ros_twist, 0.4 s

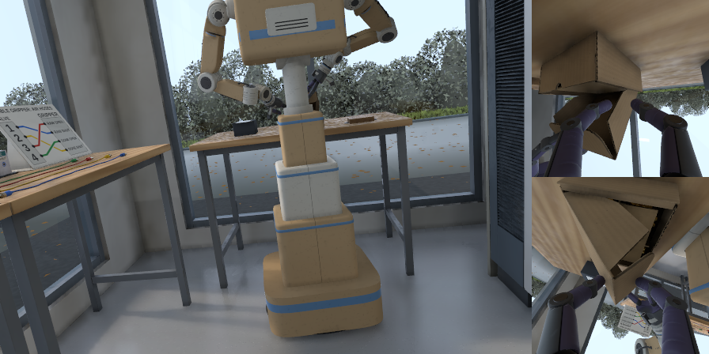R 303 -78 986, 19 65 -74, -97 -1 -26, 44, tips 0 -31 146, 0 30 147. L 293 46 923, 77 -44 -47, 50 87 1, 27, tips 0 23 146, 0 -20 147. Base. Camera -1686 169 1004, 98 0 -20, -2 -99 -13

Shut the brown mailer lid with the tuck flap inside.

right_twist: {linear: {x: -0.020, y: 0.003, z: -0.060}, angular: {x: 0.00, y: -0.40, z: 0.01}}
right_gripper: {position: 0.042}
right_thumb: {thumb_x: 0.000, thumb_y: 0.000, thumb_z: 0.000}
right_index: {index_x: 0.000, index_y: 0.000, index_z: 0.000}
left_twist: {linear: {x: -0.025, y: 0.134, z: 0.049}, angular: {x: 0.46, y: -0.52, z: -0.29}}
left_gripper: {position: 0.026}
left_thumb: {thumb_x: 0.000, thumb_y: -0.006, thumb_z: 0.002}
left_index: {index_x: 0.000, index_y: 0.000, index_z: 0.000}
cmd_vel: {linear: {x: 0.000, y: 0.000}, angular: {z: 0.000}}
